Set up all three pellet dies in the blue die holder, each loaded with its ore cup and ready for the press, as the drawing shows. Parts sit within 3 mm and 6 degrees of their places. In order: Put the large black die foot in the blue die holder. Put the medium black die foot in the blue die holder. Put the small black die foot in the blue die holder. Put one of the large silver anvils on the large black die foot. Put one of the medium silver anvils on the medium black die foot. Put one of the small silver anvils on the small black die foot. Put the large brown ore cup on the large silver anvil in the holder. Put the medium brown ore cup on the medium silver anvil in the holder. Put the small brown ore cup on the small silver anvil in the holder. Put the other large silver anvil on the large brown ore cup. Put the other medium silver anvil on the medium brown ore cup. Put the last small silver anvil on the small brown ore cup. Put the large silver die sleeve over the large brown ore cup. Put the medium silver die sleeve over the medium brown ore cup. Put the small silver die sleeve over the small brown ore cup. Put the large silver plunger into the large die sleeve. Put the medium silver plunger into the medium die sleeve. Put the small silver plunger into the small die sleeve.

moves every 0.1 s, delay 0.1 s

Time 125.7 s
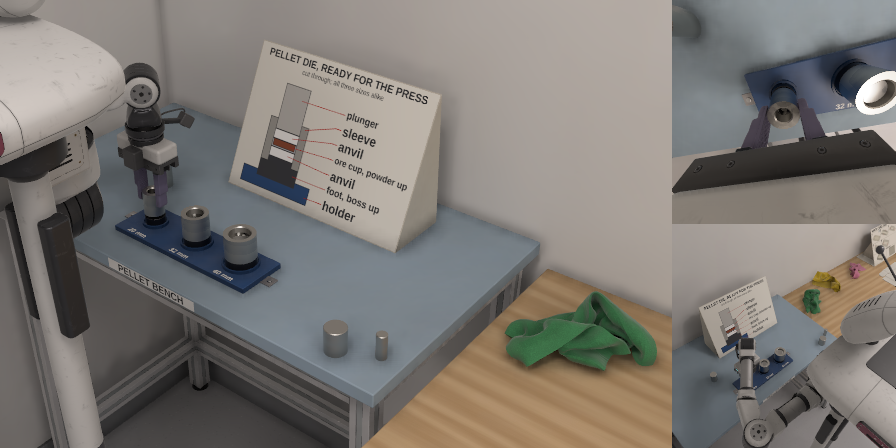C532 R415733634500600500579500438038e329680607

R499503500
R500501500
hold
hold
R500501500500500500515
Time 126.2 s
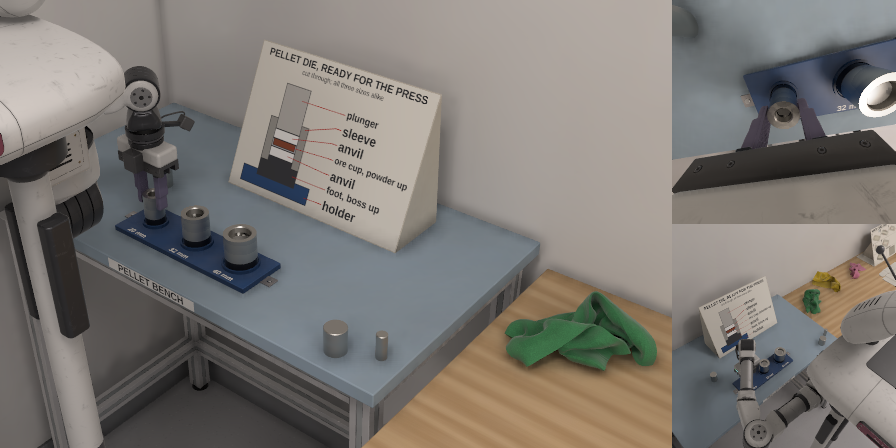C532 R415734634500600500579500438038e329680607

hold
hold
hold
hold
hold
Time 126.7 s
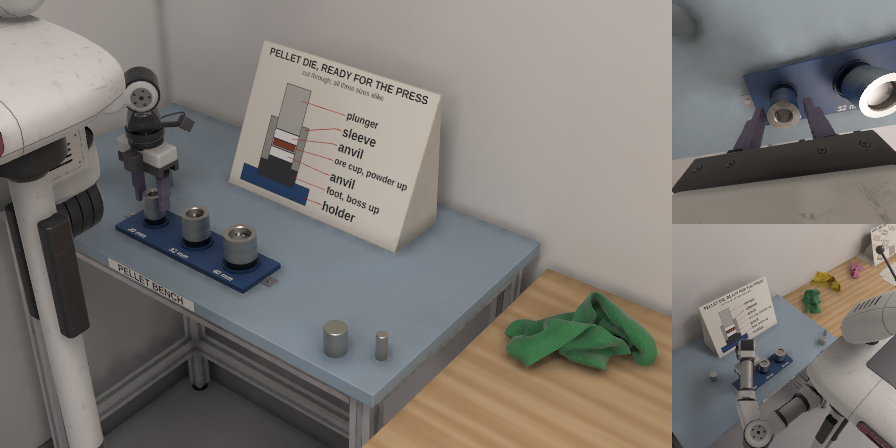C532 R415735634500600500579500438053e329680607

hold
hold
R500489500
R501476499
R504461496
